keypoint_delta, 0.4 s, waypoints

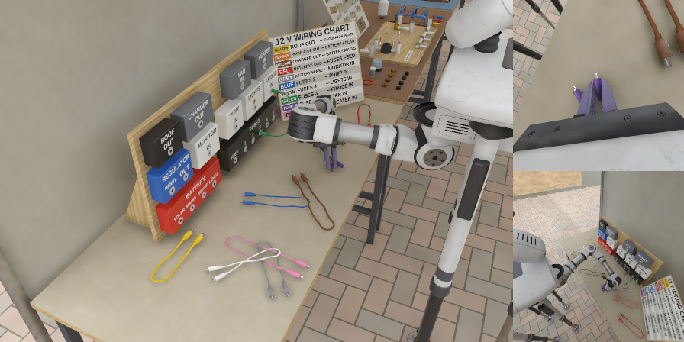R 229 1035 1364, 8 87 -49, -99 0 -17, 12. Base. Camera 1051, -3 61 79, 100 4 0

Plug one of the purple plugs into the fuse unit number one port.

R500478502484501497508501502
